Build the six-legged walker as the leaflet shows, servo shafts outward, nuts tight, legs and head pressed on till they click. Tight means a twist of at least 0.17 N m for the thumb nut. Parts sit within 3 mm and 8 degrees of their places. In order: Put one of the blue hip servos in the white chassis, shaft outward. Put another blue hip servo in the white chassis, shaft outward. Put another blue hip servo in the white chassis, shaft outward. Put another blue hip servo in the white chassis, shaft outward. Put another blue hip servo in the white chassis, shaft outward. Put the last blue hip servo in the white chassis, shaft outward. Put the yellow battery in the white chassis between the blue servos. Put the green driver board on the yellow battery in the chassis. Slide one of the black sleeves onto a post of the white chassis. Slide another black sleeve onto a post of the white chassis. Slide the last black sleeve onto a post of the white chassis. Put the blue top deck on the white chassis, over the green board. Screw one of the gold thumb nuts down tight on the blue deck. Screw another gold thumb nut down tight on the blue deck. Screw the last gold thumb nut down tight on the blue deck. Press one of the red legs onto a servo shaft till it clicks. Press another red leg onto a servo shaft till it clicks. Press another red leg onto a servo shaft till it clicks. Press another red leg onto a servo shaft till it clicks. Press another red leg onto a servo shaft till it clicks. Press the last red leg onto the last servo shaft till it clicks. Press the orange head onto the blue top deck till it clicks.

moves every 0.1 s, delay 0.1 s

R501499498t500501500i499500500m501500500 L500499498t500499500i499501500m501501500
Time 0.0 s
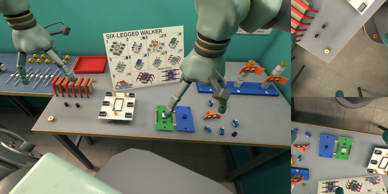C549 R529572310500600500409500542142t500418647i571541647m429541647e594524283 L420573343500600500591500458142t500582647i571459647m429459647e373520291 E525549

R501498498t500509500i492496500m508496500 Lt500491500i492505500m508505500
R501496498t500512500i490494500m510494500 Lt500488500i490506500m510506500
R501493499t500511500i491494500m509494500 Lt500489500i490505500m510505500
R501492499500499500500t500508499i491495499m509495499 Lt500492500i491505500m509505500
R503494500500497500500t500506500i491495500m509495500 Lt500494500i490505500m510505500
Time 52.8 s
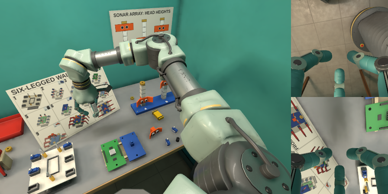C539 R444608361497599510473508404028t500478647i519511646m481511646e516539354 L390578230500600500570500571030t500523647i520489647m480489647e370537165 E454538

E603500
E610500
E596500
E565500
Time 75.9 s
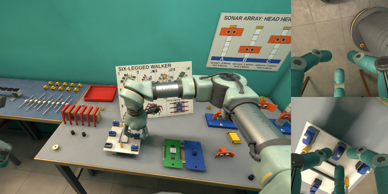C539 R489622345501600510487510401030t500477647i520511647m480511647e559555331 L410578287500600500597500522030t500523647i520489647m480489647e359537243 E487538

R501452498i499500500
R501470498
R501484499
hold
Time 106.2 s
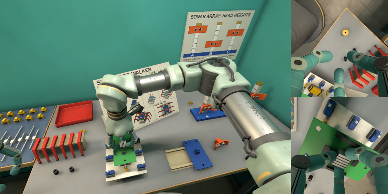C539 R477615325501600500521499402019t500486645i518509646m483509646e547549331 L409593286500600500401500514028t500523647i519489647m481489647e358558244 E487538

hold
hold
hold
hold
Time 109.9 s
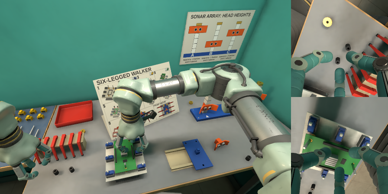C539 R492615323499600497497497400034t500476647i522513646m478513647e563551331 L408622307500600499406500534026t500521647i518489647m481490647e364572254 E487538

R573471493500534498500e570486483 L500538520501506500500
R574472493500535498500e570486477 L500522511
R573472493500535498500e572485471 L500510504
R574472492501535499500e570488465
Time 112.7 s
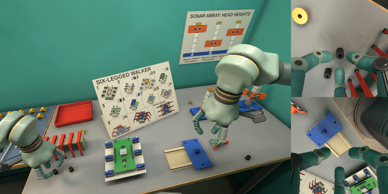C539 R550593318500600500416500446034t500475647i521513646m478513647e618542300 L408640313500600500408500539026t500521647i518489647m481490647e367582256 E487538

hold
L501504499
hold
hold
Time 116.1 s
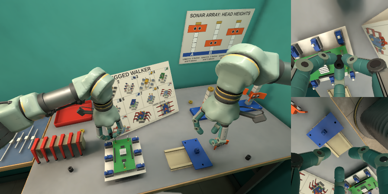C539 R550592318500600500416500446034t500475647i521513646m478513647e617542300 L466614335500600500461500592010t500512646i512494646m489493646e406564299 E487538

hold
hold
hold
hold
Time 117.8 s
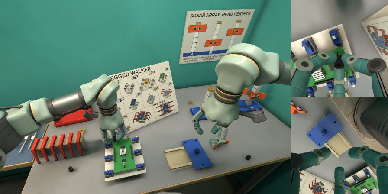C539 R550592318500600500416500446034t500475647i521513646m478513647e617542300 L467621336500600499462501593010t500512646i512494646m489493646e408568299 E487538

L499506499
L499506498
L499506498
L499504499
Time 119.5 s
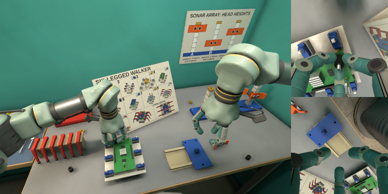C539 R550592318500600500416500446034t500475647i521513646m478513647e617542300 L467625336500600499462501593013t500514646i513493647m487493647e408570298 E487538

L497486497500502500500t500506500i505497500m495497500
L485477492500509500500
L470473486500520500500t500504500
L451481476500532500500i501499500
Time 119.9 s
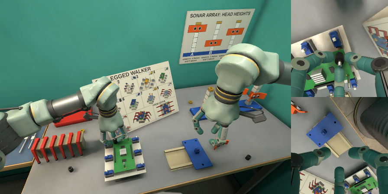C539 R550592318500600500416500446034t500475647i521513646m478513647e617542300 L464620335500600499467500594024t500520647i518490647m483490647e404566297 E487538

L437493469500542499500e441488465
L428506465500548499500e437494456
L425513464500550499500e439497450
L428520465500549500500
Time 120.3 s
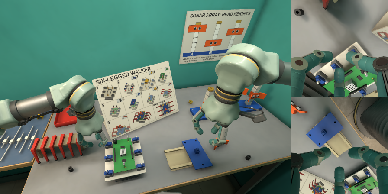C539 R550592318500600500416500446034t500475647i521513646m478513647e617542300 L445618326500600500512500599026t500521646i518490647m482489647e384562284 E487538

L434526467500546500500
L451530475500534500500
L470530484500521500500
L486521493500510500500
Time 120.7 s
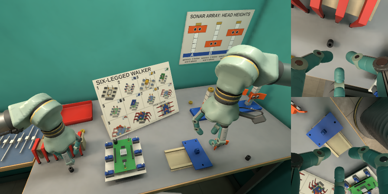C539 R550593318500600500416500446034t500475647i521513646m478513647e618543301 L425628317500600500557500582026t500521646i518490647m482489647e371564270 E487538

L495512497
hold
hold
hold
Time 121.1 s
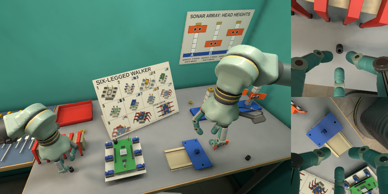C539 R550593318500600500416500446034t500475647i521513646m478513647e617542300 L422632316500600500561500579026t500521646i518490647m482489647e370565269 E487538

L500506499
L500515499
L500525499
L500530498
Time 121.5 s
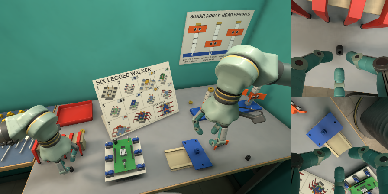C539 R550593318500600500416500446034t500475647i521513646m478513647e618542301 L422636316500600500561500579026t500521646i518490647m482489647e371568269 E487538

L500526498
L500520498
hold
L500504499
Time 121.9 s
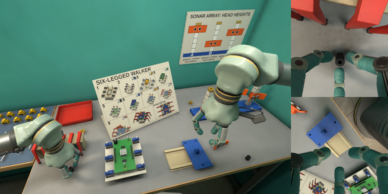C539 R550593318500600500416500446034t500475647i521513646m478513647e618542300 L422644316500600500561500579026t500521646i518490647m482489647e371572268 E487538

hold
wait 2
Lt500496500i496502500m504502500
Lt500495500i495503500m504503500
Lt500495500m504503500
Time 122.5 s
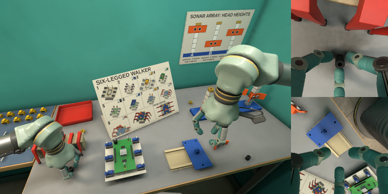C539 R550593318500600500416500446034t500475647i521513646m478513647e618542300 L422644316500600500561500579022t500519647i517490647m484490647e371572268 E487538

Lt500495500i495503500m505503500
Lt500495500i495503500m505503500
Lt500495500i495503500m505503500
Lt500497498i495503497m505502497
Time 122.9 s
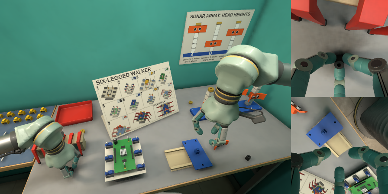C539 R550593318500600500416500446034t500475647i521513646m478513647e618542300 L422644316500600500561500579013t500514647i512493648m487493648e371572268 E487538

Lt500492495i488507492m511506492
Lt500487492i482510488m517510488
Li482510488m518510489
L500498499
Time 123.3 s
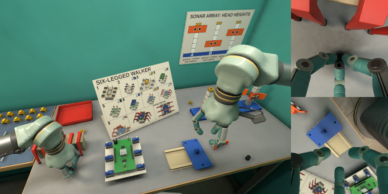C539 R550593318500600500416500446034t500475647i521513646m478513647e618542300 L422644316500600500561500579010t500513646i511494647m488494646e371572268 E487538

L502493499
L508486499i483509489
L523476497
L539469496
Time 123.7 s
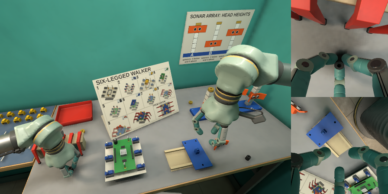C539 R550593318500600500416500446034t500475647i521513646m478513647e618542301 L424642315500600500561500579010t500513646i511494646m488494646e372571270 E487538

L555465494
L565463493
L570463492
L571463492
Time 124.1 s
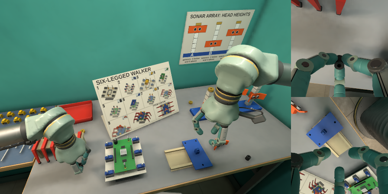C539 R550593318500600500416500446034t500475647i521513646m478513647e617542300 L441631314500600500561500579010t500513646i511494646m488494646e382567282 E487538

L571464491
L571465491500500500500
L567468492
L559474492
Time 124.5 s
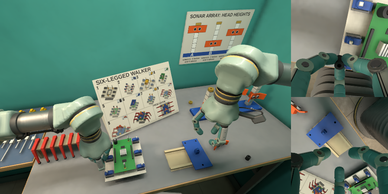C539 R550593318500600500416500446034t500475647i521513646m478513647e617542300 L465620311500600500561500579010t500513646i511494646m488494646e399562295 E487538

L543486494
L526496496
L512502497
hold
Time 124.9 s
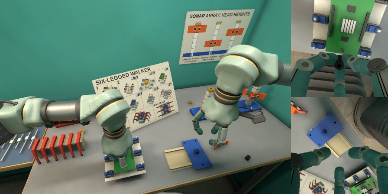C539 R550593318500600500416500446034t500475647i521513646m478513647e617542301 L478615310500600500561500579010t500513646i511494646m488494646e409560300 E487538

Li482508489m517510489
hold
hold
hold
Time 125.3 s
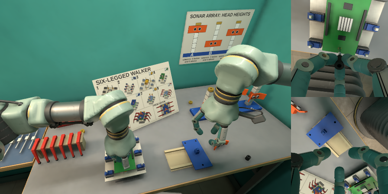C539 R550593318500600500416500446034t500475647i521513646m478513647e617542300 L479616310500600500561500579010t500513646i511494646m488494646e410561301 E487538

L499501499
L499503500
L498505500e500508499
L499506501500500501500
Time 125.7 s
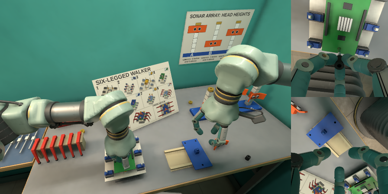C539 R550593318500600500416500446034t500475647i521513646m478513647e617542300 L479617310500600500561500579010t500513646i511494646m488494646e410561300 E487538

L499506500
L500507499
L500507499
L500506499
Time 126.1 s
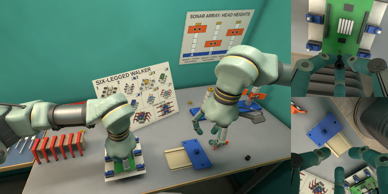C539 R550593318500600500416500446034t500475647i521513646m478513647e617542300 L479619310499600500561501579010t500513646i511494646m488494646e410564300 E487538

L499506499
L499506498
L499507498
L499506499
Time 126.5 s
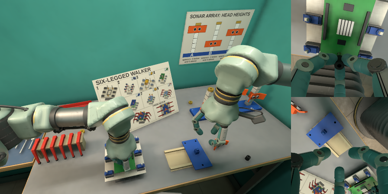C539 R550593318500600500416500446034t500475647i521513646m478513647e617542300 L479622310499600500561501579010t500513646i511494646m488494646e410565300 E487538

L499506499
L499506499
L499507499
L499507499
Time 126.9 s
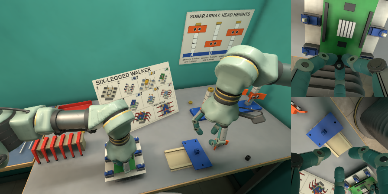C539 R550593318500600500416500446034t500475647i521513646m478513647e617542300 L479624310499600500561501579010t500513646i511494646m488494646e410567300 E487538

hold
L500502499
hold
hold
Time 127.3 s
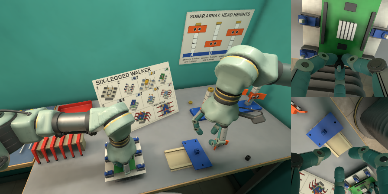C539 R550593318500600500416500446034t500475647i521513646m478513647e617542300 L479626310499600500561501579010t500513646i511494646m488494646e410568300 E487538

hold
R501494499t500501500i499499500m501499500 L499498498t500489495i485508491m516508491
R504491500m502499499 Lt500495497i493504496m508504496
R516495502t500505499i494496498m507496498 L499497499t500501500i500499500m499500500
R530505504t500501500i500499500m501500500 L499496499t500502500i501499500m498499500
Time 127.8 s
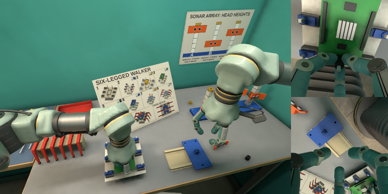C539 R550592318500600500416500446032t500476646i521512646m479512646e618542299 L479626310499600500561501579011t500513646i511494646m488494646e410568300 E487538

R545520506t500504498i495497498m505497498 L499491499t500503500i502498500m497499500
R554531508t500501500i500500501m500500501 L498484498500499500500t500503500i503498500m497498500
R559538508t500502499i497499499m503498499 L489470495500494500500t500505500i505497500m496497500
R560540509t500505498i493496497m507496497 L476459490500488500500
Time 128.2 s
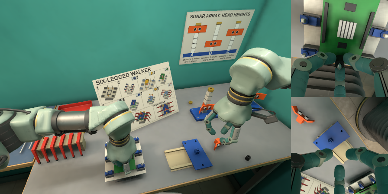C539 R565599321499600500416499446024t500479645i517510646m483510645e628548286 L479623310499600500561501579018t500517646i514492647m485492647e410565300 E487538

R560540508t500499501i501500501m499501501 L456457484500479500500t500503500
R559540509t500501500i499499500m501499500 L441462479500472500500i502499500
R559541508t500504499i495497498m505497498 L431469475500467500500e439492463
R559541509t500498501i503502501m497502501 L427474473500465500500
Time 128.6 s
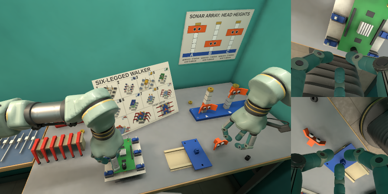C539 R584612324499600500416499446020t500481645i515509645m485509645e634553273 L465610306499600500540500592025t500520646i518489647m482490647e393559292 E487538

R559541508 L426477472500464500500
R555539508501500499500t500496502 L426478472500463500500
R544533506 L426478473500463500500
R530526504 L426478473500463500500
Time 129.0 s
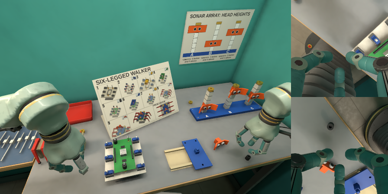C539 R604626328499600500416499446025t500479646i518510646m482510646e637555266 L441602297500600501500499600026t500520646i518489647m482490647e373557274 E487538

R516515502 L426478473499464500500
L429479474499465501500
L441482478499471501500
L456486483500478501500
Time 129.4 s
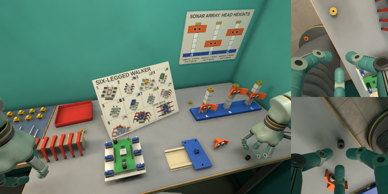C539 R610631329500600500416500446026t500479647i518510646m482511646e637555266 L417595289500600500460500592026t500520646i518489647m482490647e359553250 E487538

R500499499 L474491489500487500500
hold
hold
hold
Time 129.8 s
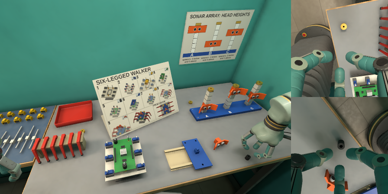C539 R610632329500600500416500446026t500479647i518511646m482511646e637555266 L408593286500600500447500585026t500520646i518489647m482490647e356552243 E487538

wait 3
R499498499
hold
R499498499
R499498499
hold
hold
R500506497
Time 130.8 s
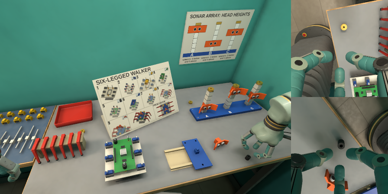C539 R610631329500600500416500446026t500479647i518511646m482511646e637555266 L408593286500600500447500585026t500520646i518489647m482490647e356552243 E487538

R500515496
R500526495
R500531496
R500527497
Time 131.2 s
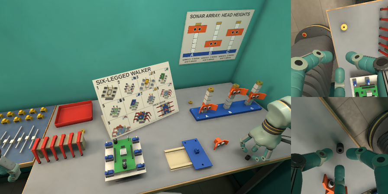C539 R610638328500600500416500446026t500479647i518511646m482511646e637556267 L408593286500600500447500585026t500520646i518489647m482490647e356552243 E487538

R500520498
hold
hold
R500500499
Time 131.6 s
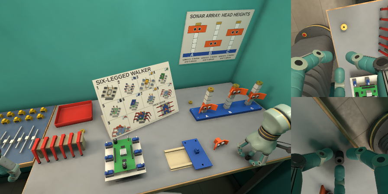C539 R610644328500600500416500446026t500479647i518511646m482511646e637557268 L408593286500600500447500585026t500520646i518489647m482490647e356552243 E487538

hold
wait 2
Rt500505500i497498500m503498500
hold
Rt500505500i497498500
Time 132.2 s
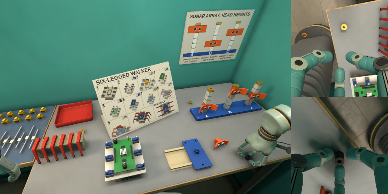C539 R610644328500600500416500446021t500483647i517509646m484510646e637557268 L408593286500600500447500585026t500520646i518489647m482490647e356552243 E487538

Rt500505500i496498500m503498500
Rt500505500m503498500
Rt500505500i496498500m503498500
Rt500505500i496498500m504498500
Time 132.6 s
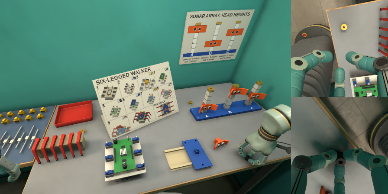C539 R610644328500600500416500446013t500488647i514508647m486508646e637557268 L408593286500600500447500585026t500520646i518489647m482490647e356552243 E487538

Rt500503499i497498499m503498499
Rt500507496i491494495m509495495
Rt500512492i484491490m515491490
R499495499t500513492i483490489m517490489
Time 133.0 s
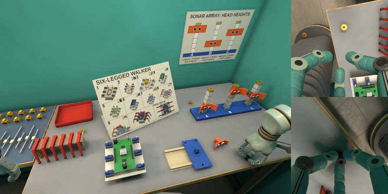C539 R610644328500600500416500446010t500489646i512507646m488507646e637557268 L408593286500600500447500585026t500520646i518489647m482490647e356552243 E487538

R499489499m516491490
R492479499500498500500
R479469500500495500500
R461465502500491500500
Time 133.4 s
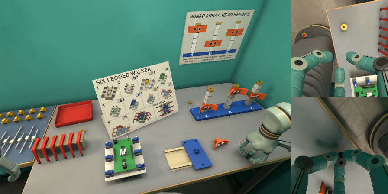C539 R608639328500600500417500444009t500490646i512507646m488507645e637556268 L408593286500600500447500585026t500520646i518489647m482490647e356552243 E487538

R444468504500487500500
R432475505500485500500
R426481506500483500500
R424484505500483500500
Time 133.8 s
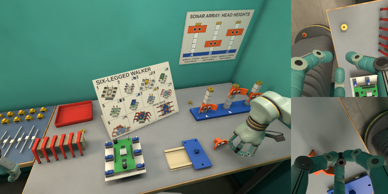C539 R588630330500600500426500432009t500490646i512507646m488507645e633556277 L408593286500600500447500585026t500520646i518489647m482490647e356552243 E487538

R424486505500482500500
R424486505500482500500
R423486505500482500500
R423486505500483500500
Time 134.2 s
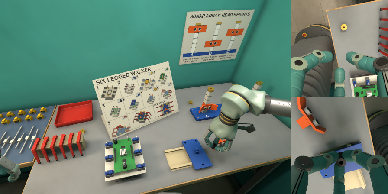C539 R563626332501600500442501419009t500490646i512507646m488507645e623557295 L408593286500600500447500585026t500520646i518489647m482490647e356552243 E487538

R423486505500483501500i483490489m516493491
R424486505500483501500
R424486505500482501500
R424486505500482500500
